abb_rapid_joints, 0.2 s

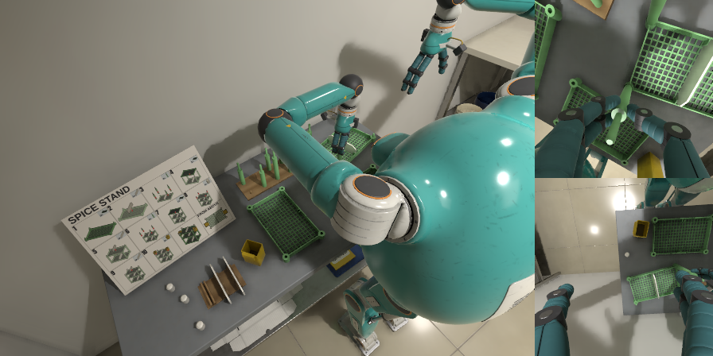R joints 83 91 -44 129 117 -102 -27, 301 -281 339, 0 0 -100, 0 100 0, 126, tips 0 -75 146, 12 74 147, -12 74 147. L joints 92 21 -78 89 -91 92 24, 382 -40 127, -6 13 -99, 46 -88 -14, 6, tips 0 11 145, 12 -12 147, -12 -12 146. Torso joints 486. Base. Camera -174 498 883, 60 -26 -76, -52 -85 -12
T_ROB_R: MoveAbsJ [82.7,91.3,-44.4,129.0,117.1,-101.7,-27.2], vmax, fine, tool0;
T_ROB_R: g_MoveTo 126.1;
T_ROB_R: Set_thumb [0.0,-74.9,145.6];
T_ROB_R: Set_index [11.5,73.6,146.7];
T_ROB_R: Set_middle [-11.5,73.7,146.7];
T_ROB_L: MoveAbsJ [91.7,20.9,-78.3,88.9,-91.5,91.6,23.9], vmax, fine, tool0;
T_ROB_L: g_MoveTo 5.6;
T_ROB_L: Set_thumb [0.0,10.7,145.0];
T_ROB_L: Set_index [11.5,-12.2,146.7];
T_ROB_L: Set_middle [-11.5,-11.8,145.9];
Set_torso [486.3];
Set_base [0.0,0.0,0.0];

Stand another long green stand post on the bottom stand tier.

T_ROB_L: MoveAbsJ [91.6,20.8,-78.4,88.9,-91.6,91.5,23.8], vmax, fine, tool0;
T_ROB_L: g_MoveTo 0.0;
T_ROB_L: Set_thumb [0.0,-16.8,129.0];
T_ROB_L: Set_index [11.5,11.9,135.1];
T_ROB_L: Set_middle [-11.5,9.3,135.3];
Set_base [0.1,0.0,0.0];
